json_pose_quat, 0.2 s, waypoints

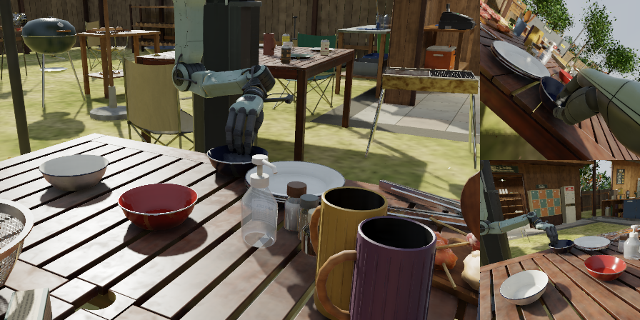R 367 366 41, 42 9 -90, 88 19 43, 0, tips 20 48 148, 27 65 149, 5 64 150, -16 75 145. Camera 1464 970 421, -83 -47 -31, -50 87 0
{"arm": {"position": [0.367, 0.366, 0.041], "rotation": [0.141, 0.612, 0.759, 0.172], "gripper": 0.000, "thumb": [0.020, 0.048, 0.148], "index": [0.027, 0.065, 0.149], "middle": [0.005, 0.064, 0.150], "ring": [-0.016, 0.075, 0.145]}}

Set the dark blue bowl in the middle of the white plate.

{"arm": {"position": [0.367, 0.365, 0.041], "thumb": [0.024, 0.078, 0.133], "index": [0.026, 0.047, 0.142], "middle": [0.006, 0.052, 0.144], "ring": [-0.016, 0.071, 0.143]}}
